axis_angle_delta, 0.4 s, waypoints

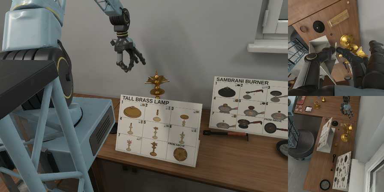R 779 38 349, -3 -5 -100, 87 -49 0, 1, tips 0 -13 176, 30 106 171, 0 10 178, -30 106 171. Camera -279 -336 805, 83 23 -50, 22 -97 -7

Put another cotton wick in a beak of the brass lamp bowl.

position: -0.4 -5.5 2.2; rotation: -0.13 0.13 -0.98 14.4; gripper: 0.0; thumb: 0.0 0.4 -0.2; index: 0.0 0.0 0.0; middle: 0.0 -0.6 -0.2; ring: 0.0 0.0 0.0
